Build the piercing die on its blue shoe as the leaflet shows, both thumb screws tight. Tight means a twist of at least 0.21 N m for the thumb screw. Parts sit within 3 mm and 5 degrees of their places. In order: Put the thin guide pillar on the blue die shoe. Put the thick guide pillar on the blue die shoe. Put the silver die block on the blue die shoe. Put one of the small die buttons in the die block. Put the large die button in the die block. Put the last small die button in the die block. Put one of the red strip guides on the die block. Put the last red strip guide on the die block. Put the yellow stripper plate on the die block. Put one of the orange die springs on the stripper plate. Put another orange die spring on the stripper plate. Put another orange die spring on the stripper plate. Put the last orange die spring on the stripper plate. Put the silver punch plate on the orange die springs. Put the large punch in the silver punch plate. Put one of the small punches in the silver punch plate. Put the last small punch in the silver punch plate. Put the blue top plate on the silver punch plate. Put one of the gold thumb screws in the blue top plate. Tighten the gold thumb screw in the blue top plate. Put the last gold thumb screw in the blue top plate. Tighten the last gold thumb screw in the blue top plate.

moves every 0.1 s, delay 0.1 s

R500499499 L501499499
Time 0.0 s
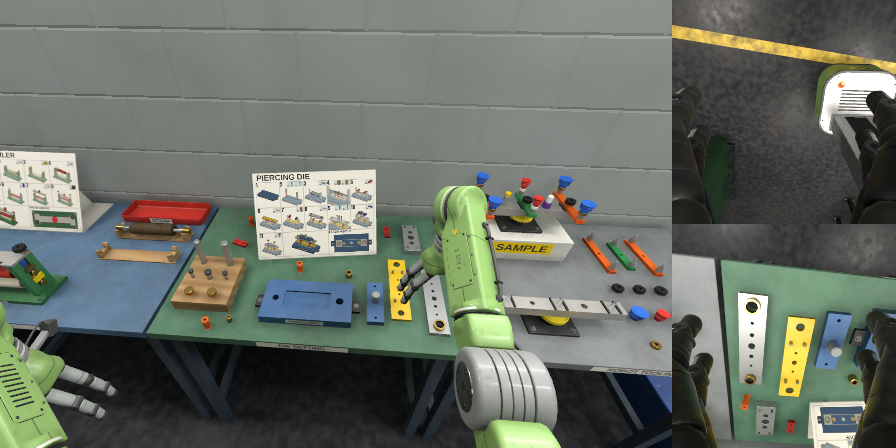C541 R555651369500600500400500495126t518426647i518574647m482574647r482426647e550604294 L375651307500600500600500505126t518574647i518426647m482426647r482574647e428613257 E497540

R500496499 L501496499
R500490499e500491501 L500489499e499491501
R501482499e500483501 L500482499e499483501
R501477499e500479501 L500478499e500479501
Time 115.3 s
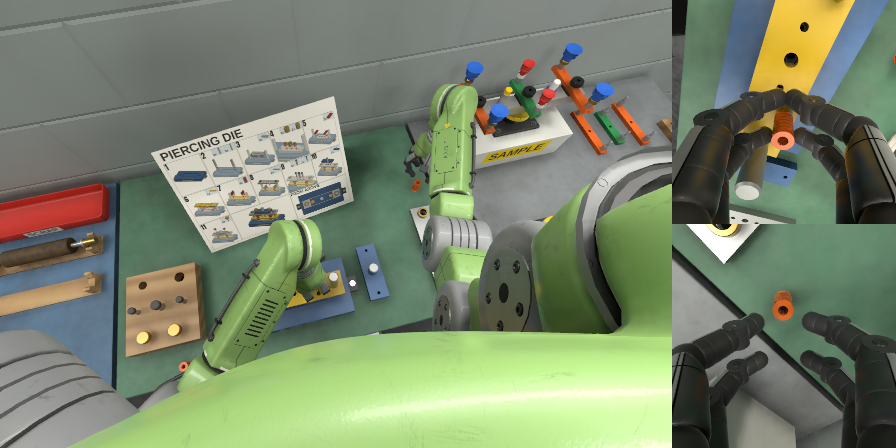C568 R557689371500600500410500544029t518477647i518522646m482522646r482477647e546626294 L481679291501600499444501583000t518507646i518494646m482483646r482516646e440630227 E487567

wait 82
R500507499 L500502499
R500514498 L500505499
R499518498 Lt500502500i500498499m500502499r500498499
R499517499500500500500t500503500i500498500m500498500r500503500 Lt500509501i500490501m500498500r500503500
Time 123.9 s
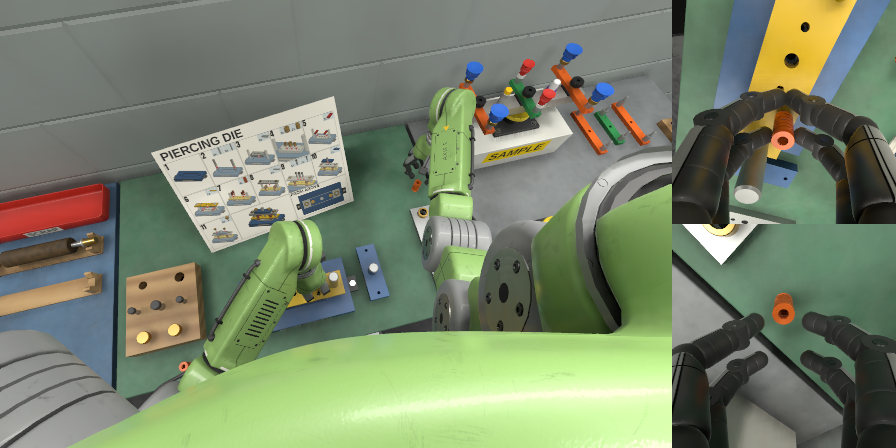C568 R557693371500600500410500544029t518477647i518522646m482522646r482477647e546627294 L481681291501600499444501583000t518507646i518494646m482483646r482516646e440630227 E487567

R499511499t500505500i500495500m500495500r500505500 Lt500514501i500484501m500495500r500506500
R500505499t500505500r500505500 Lt500512500i500486501m500494500r500506500
Rt500505500i500495500m500495500r500505500 Lt500507500m500496500
R500500499t500505500i500495500m500495500r500505500
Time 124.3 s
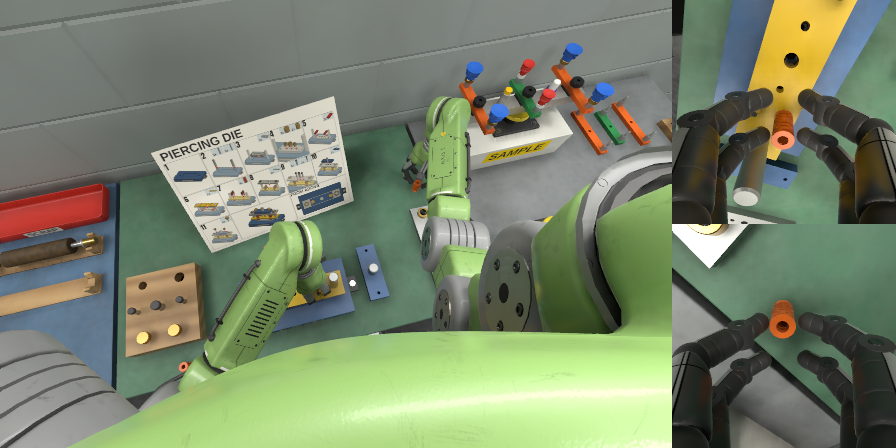C568 R557697371500600500410500544020t518482647i518518646m482518646r482482647e546628295 L481681291501600499444501583025t518521646i518480647m482478646r482522646e440630227 E487567

Rt500502499i500498499m500498499r500503499
Rt500504498i500493498m500494498r500506498 L499499499
L497490500
Rt500505499i500493498m500495499r500505499 L494481503
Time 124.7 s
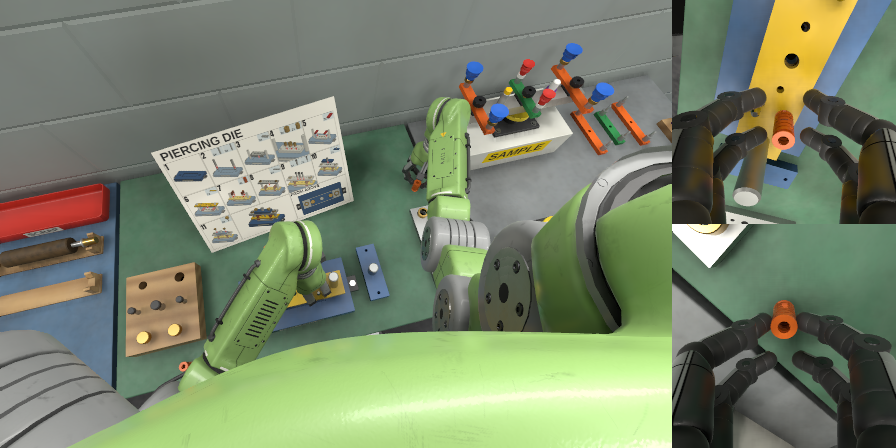C568 R557697371500600500410500544016t518484646i518516646m482513645r482487645e546628295 L480680291501600499444501583029t518523647i518478647m482477646r482523646e440630227 E487567

L487481508500501500500
L478485514499502500500
L467489520500503500500
L460492525500504500500
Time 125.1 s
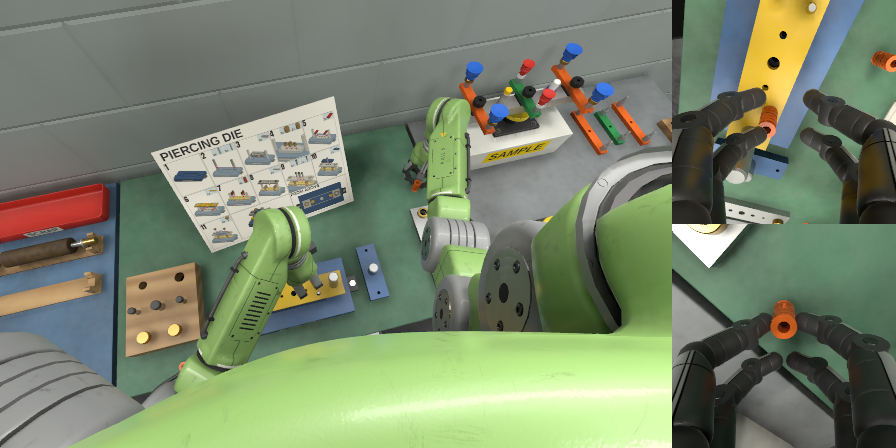C568 R557697371500600500410500544015t518485647i518516646m482509645r482491645e546628295 L473673296501600498445502584029t518523647i518478647m482477646r482523646e442627228 E487567

R499497499 L455493527500504501500
R498495498 L453493527501504501500
R493492493500499500500 L452493526501504501500
R485489487 L451492524501504501500
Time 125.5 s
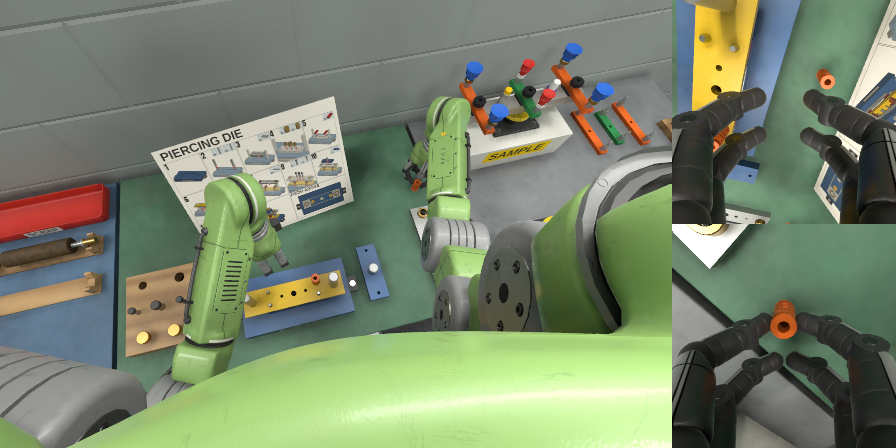C568 R556696370500600500410500543015t518485647i518516646m482509645r482491645e546628293 L454670307502600498451502587029t518523647i518478647m482477646r482523646e446624234 E487567

R474487479500498500500 L449491522501504502500
R465487472500496500500 L448492520501505502500
R460488467500496500500 L448492517501505501500
R458489466499496500500 L447491514501505501500
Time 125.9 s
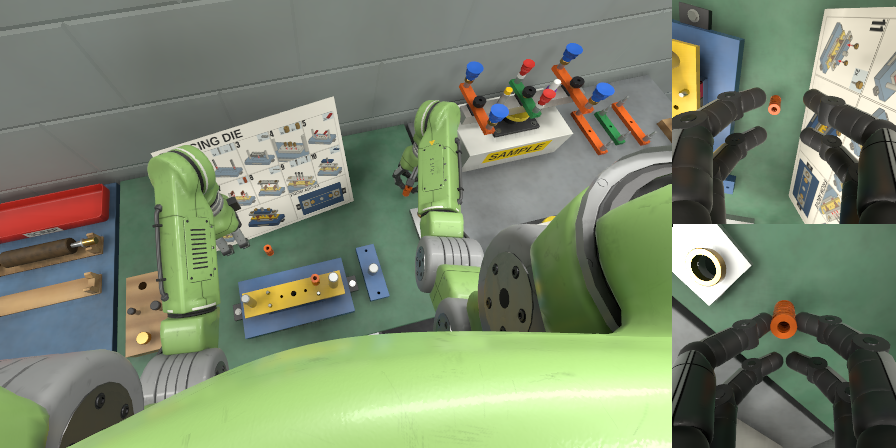C568 R545691361500600501408500540015t519485647i518516646m482509645r482491645e542630281 L433667317501600499456502590029t518523647i518478647m482477646r482523646e444621245 E487567

R457490466499496500500 L446490510501505501500
R457490466499495500500 L446490507500506501500
R457490465499495501500 L447490501501506501500
R456489465499496501500 L447490495501506501500
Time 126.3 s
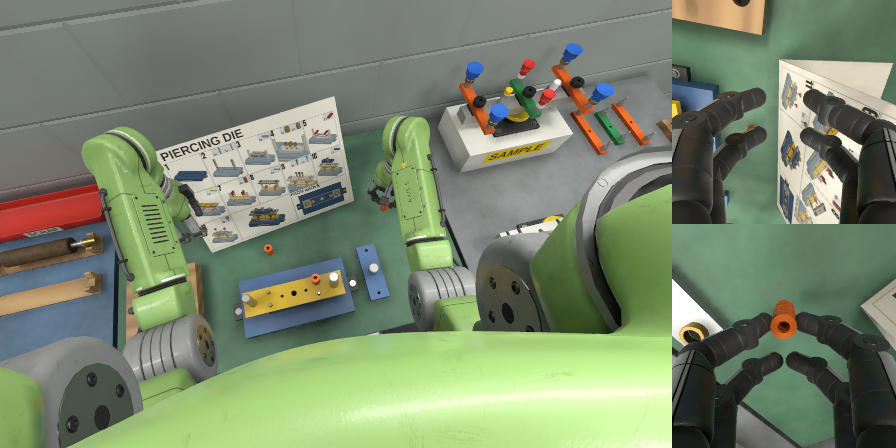C568 R527687347501600501406501534015t519485647i518516646m482509645r482491645e540631269 L410663321502600499464502593029t518523647i518478647m482477646r482523646e438617253 E487567

R457489464499496501500e501496481 L448489487501506502500
R457489465500496501500e502496485 L450489480500506502500
R457490465500496501500e503497489 L454490473500506501500e492494501
R457490465499495501500 L457491467500505501500
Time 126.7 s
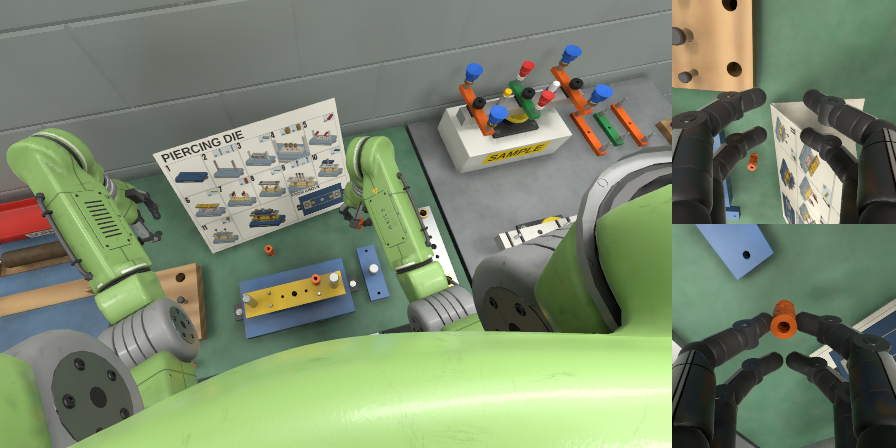C568 R508684332501600501404501528015t519485647i518516646m482509645r482491645e541631262 L388660314501600499472501596029t518523647i518478647m482477646r482523646e432614254 E487567

R457489465499495501500 L461490463500505501500
R457489465499496501500e500501500 L465491459500505501500e495488488
R457490465499496501500 L470492455500505501500e497492487
R457489465499495501500e496501503 L474492452500504501500e497497487
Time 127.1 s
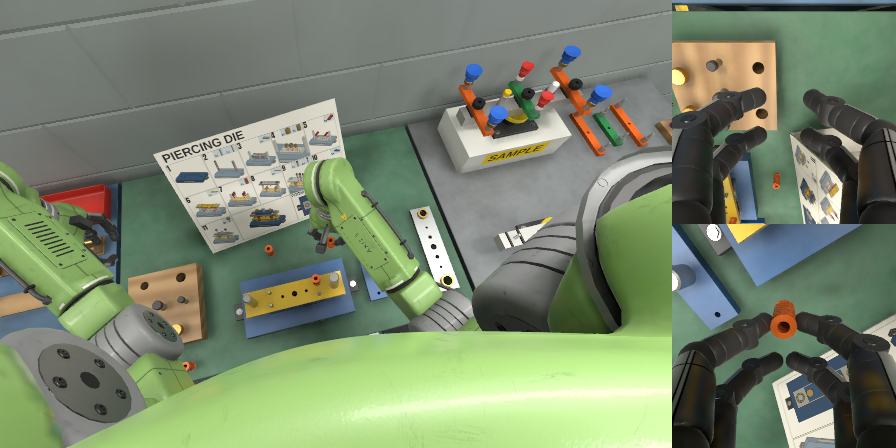C568 R490679317501600501402500522015t519485647i518516646m482509645r482491645e541631262 L372657298501600500480500598029t518523647i518478647m482477646r482523646e429611250 E487567

R458489465499496501500 L477493451499504500500e498501488
R457489466499496501500 L479493450499504500500e497501489
R458490467499496501500 L481493449499503500500e498500489
R459491468499496501500 L483493449500503501500e499500489
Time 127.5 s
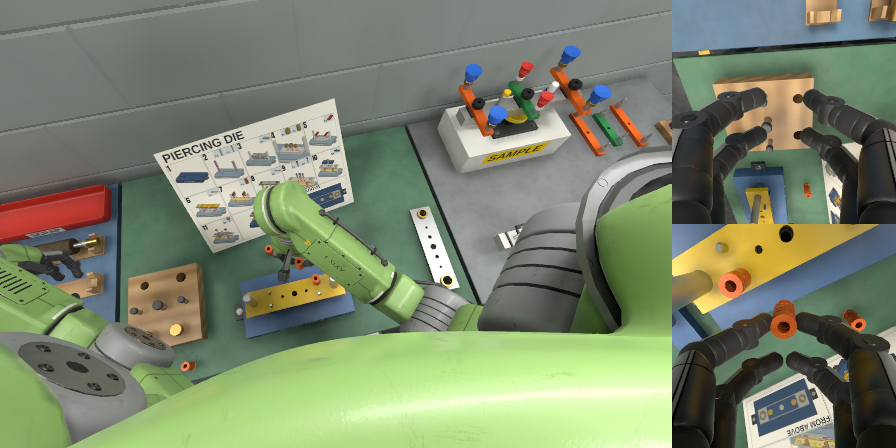C568 R472675303501600501401500516015t519485647i518516646m482509645r482491645e535630265 L361654277501600500485500599029t518523647i518478647m482477646r482523646e428611245 E487567

R466497472499496501500 L487494452500503501500e499499490
R475504478e485499502 L490496457499503500500e497501492
R485509486499498501500e492500500 L494496468
R491511493 L496497479
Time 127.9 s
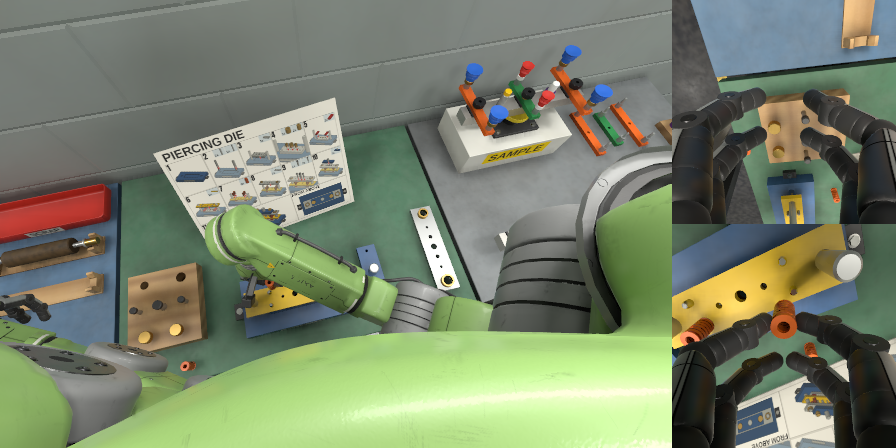C568 R459675292501600500401501511015t519485647i518516646m482509645r482491645e529630266 L356652258501600501490499599029t518523647i518478647m482477646r482523646e428610241 E487567

R497508497 L499499489
hold
hold
hold
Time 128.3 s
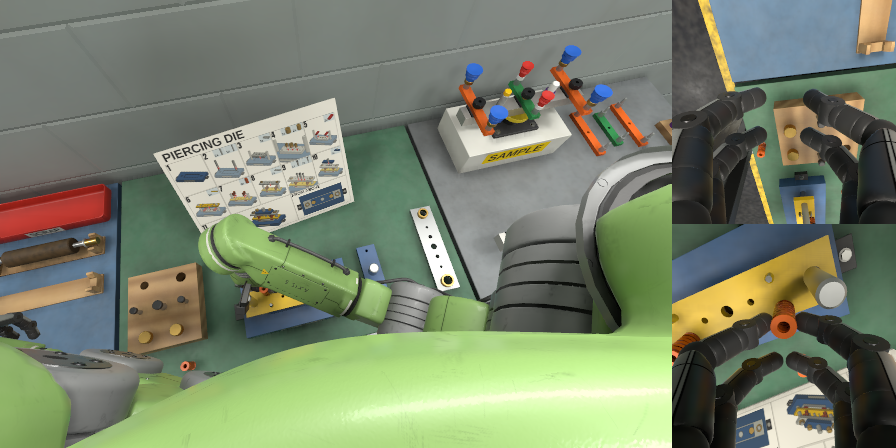C568 R457677291500600500401500510015t519485647i518516646m482509645r482491645e528630266 L355651254501600500490500599029t518523647i518478647m482477646r482523646e427610240 E487567

hold
hold
R502499500 L502498500
hold
hold
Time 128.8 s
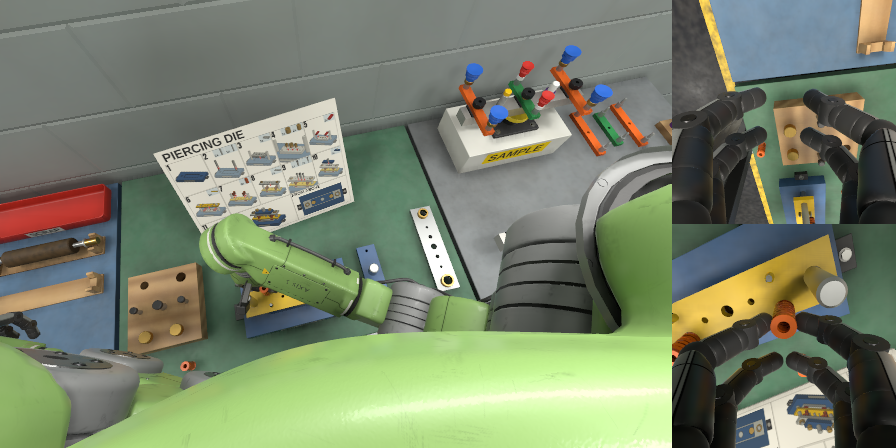C568 R457677291500600500401500510015t519485647i518516646m482509645r482491645e528630266 L355651254500600500490500599029t518523647i518478647m482477646r482523646e428610241 E487567

hold
R502502499501500499500
R502503499501500498500
R502503500
R501503500
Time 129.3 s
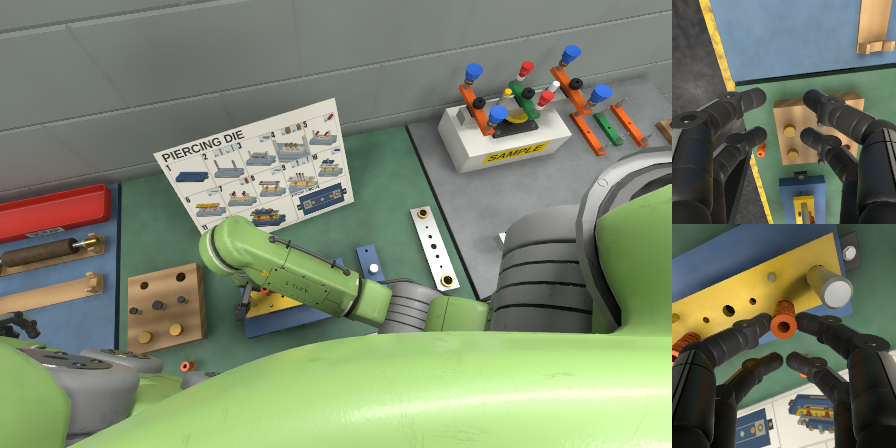C568 R458678291502600501401502510015t519485647i518516646m482509645r482491645e528630266 L355651254500600500490500599029t518523647i518478647m482477646r482523646e428610241 E487567

R501504499
R501503499
R501503499
R501503500
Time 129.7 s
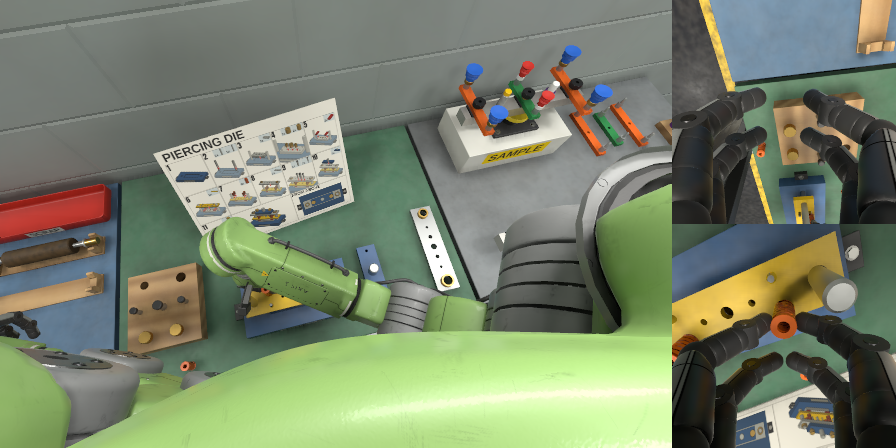C568 R458680291502600500401502510015t519485647i518516646m482509645r482491645e528631266 L355651254500600500490500599029t518523647i518478647m482477646r482523646e428610241 E487567

R502502500
hold
hold
hold
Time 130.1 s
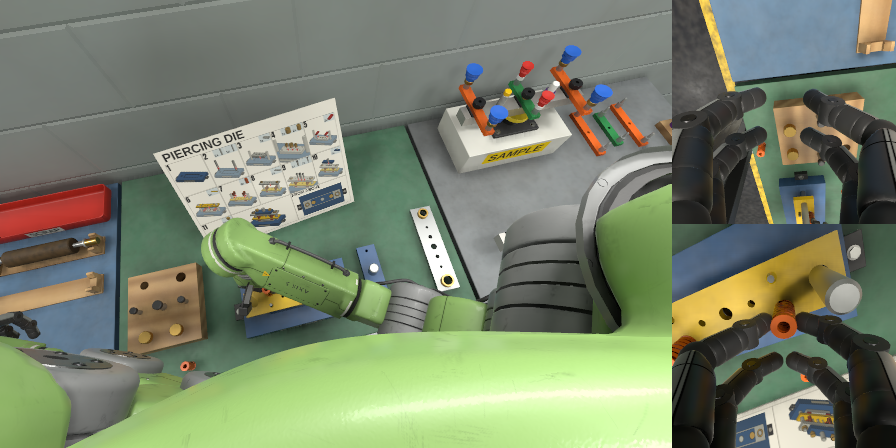C568 R458681291502600500401502510015t519485647i518516646m482509645r482491645e528631266 L355651254501600500490500599029t518523647i518478647m482477646r482523646e428610241 E487567

R501502499 L507503506500503500500
R501505499t500503499i500495499 L513508513500506500500
R501504499t500501500i500498500 L519513521500509500500
Rt500499500i500501500m500501500r500499500 L522517528500511500500
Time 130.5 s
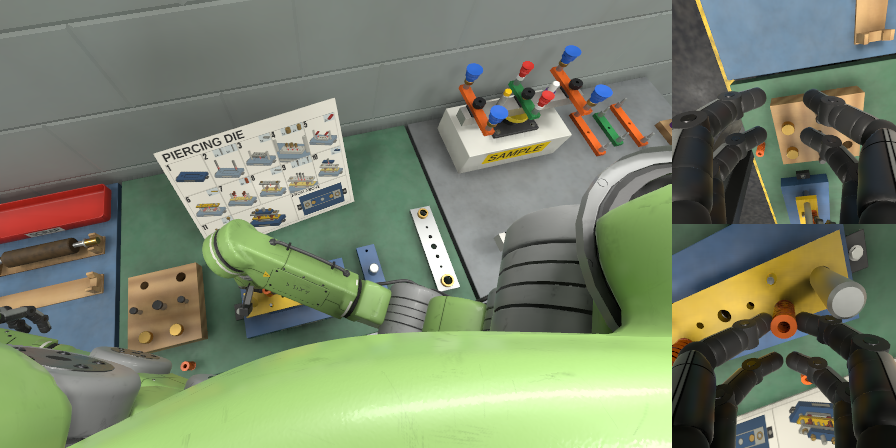C568 R458682291502600500401502510016t519484647i518516647m482509645r482491645e529632266 L359654259500600500498500600029t518523647i518478647m482477646r482523646e431612241 E487567

Rt500499500m500502500r500498500 L524521533500513500500
Rt500498500i500502500m500503500r500497500 L526524535501514500500
Rt500497500i500503500m500503500r500497500 L527525535501514500500
Rt500495500i500506500m500508501r500492501 L528524534501514500500
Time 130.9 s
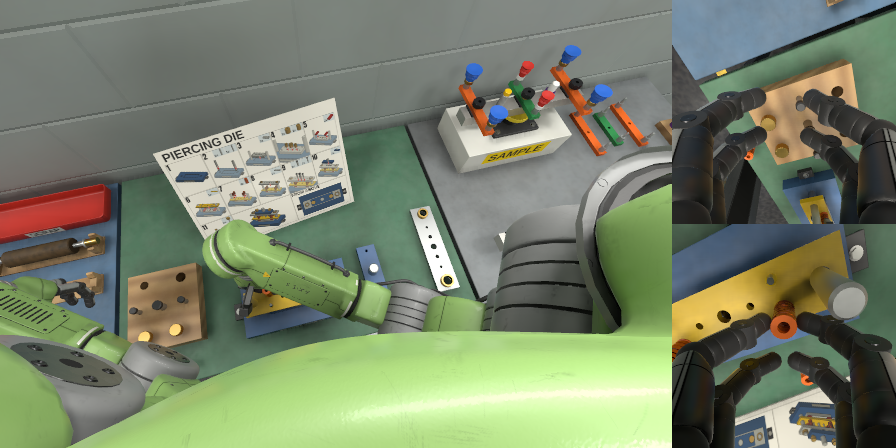C568 R458682291502600500401502510021t519482647i518518647m482511645r482489645e528632265 L370665274500600499518501598029t518523647i518478647m482477646r482523646e437618242 E487567

Ri500504499m500509501r500491501 L531524531501514500500
R501497500i500502500m500508502r500492502 L533524528501513500500
R502489500m500505501r500495501 L532521522501512500500
R503480500t500498500i500502501m500504501r500496501 L529517516501510500500
